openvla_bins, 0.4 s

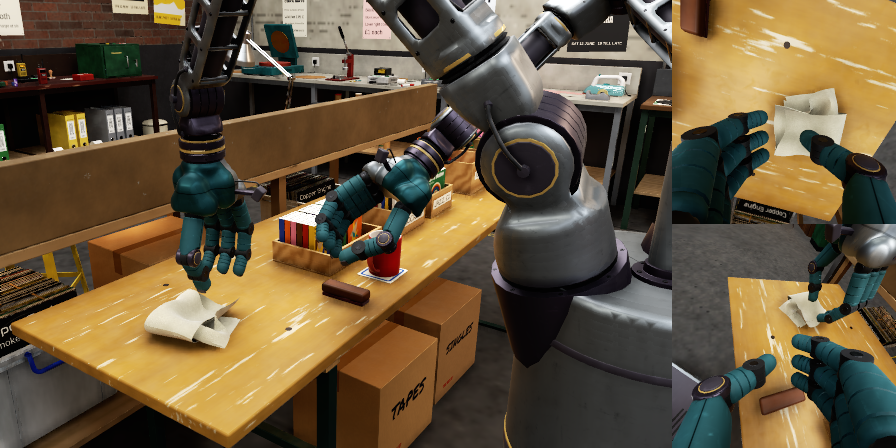R 11 45 1190, -69 72 -12, -62 -50 60, 25, tips 0 -28 232, 37 25 235, 0 25 234, -37 25 235. L -248 92 1166, 0 93 38, -30 36 -88, 52, tips 0 42 232, 37 -39 234, 0 -39 235, -37 -39 235. Camera 580, 1 -94 -33

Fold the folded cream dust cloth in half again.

128 128 128 128 128 128 31 128 128 128 128 128 128 128 128 128 128 128 128 132 132 123 128 140 130 61 128 125 128 128 130 128 128 130 128 128 130 128
